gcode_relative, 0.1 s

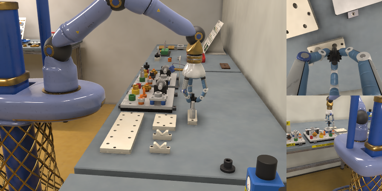R 607 16 62, 0 0 -100, 71 71 0, 25, tips 0 -20 146, 18 11 146, -18 11 145. Base. Camera 578 -1182 446, -14 94 -30, 99 14 -1

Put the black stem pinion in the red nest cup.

G91 G1 X0.2 Y0.2 Z5.8 A0.0 B0.0 C0.0 S10.0
